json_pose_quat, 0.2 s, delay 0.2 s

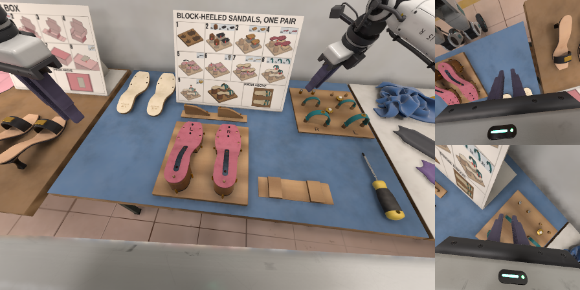R 665 -307 102, 28 9 -96, 52 -85 7, 24. L 410 360 181, 0 0 -100, 26 97 1, 19. Head 3 55. Camera 142 3 462, 57 3 -82, 5 -100 0
{"right": {"position": [0.665, -0.307, 0.102], "rotation": [0.004, -0.951, -0.271, -0.147], "gripper": 0.024}, "left": {"position": [0.410, 0.360, 0.181], "rotation": [0.001, 0.132, 0.991, 0.002], "gripper": 0.019}, "head": [0.048, 0.958]}

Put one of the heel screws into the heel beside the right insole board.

{"right": {"position": [0.695, -0.311, 0.094], "rotation": [0.003, -0.969, -0.144, -0.202]}, "left": {"position": [0.410, 0.360, 0.180]}}
